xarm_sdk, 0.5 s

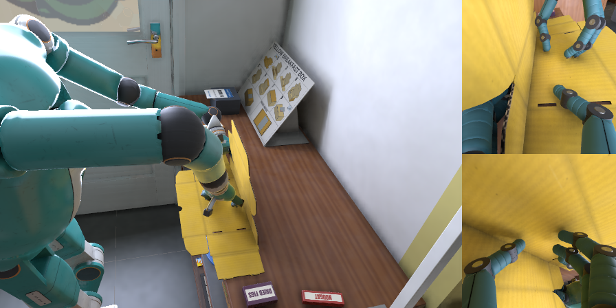R 514 -12 783, 29 42 -86, -81 59 1, 43, tips 0 -29 145, 12 35 145, -12 28 146. L 553 91 784, 12 -87 -48, -97 0 -24, 40, tips 0 30 145, 12 -28 147, -12 -26 146. Base. Camera 302 -723 1533, 23 76 -61, 97 -23 8
right.set_servo_cartesian([513.8, -12.2, 783.5, 179.4, 30.7, -126.3])
right.set_gripper_position(290)
right.move_thumb(0.0, -28.8, 144.6)
right.move_index(11.5, 35.2, 144.6)
right.move_middle(-11.5, 27.6, 145.8)
left.set_servo_cartesian([552.7, 90.7, 783.6, -153.1, -57.4, -113.1])
left.set_gripper_position(269)
left.move_thumb(0.0, 29.6, 145.4)
left.move_index(11.5, -28.3, 146.6)
left.move_middle(-11.5, -26.5, 146.1)
base.move(0.0, 0.0, 0.0)

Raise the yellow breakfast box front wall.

right.set_servo_cartesian([494.6, -14.2, 774.5, 180.2, 30.1, -125.2])
right.set_gripper_position(267)
right.move_thumb(0.0, -28.9, 144.7)
right.move_index(11.5, 31.3, 146.8)
right.move_middle(-11.5, 28.4, 145.8)
left.set_servo_cartesian([550.9, 90.5, 786.8, -153.7, -57.2, -112.8])
left.set_gripper_position(227)
left.move_thumb(0.0, 29.3, 146.1)
left.move_index(11.5, -20.1, 144.6)
left.move_middle(-11.5, -25.4, 146.1)
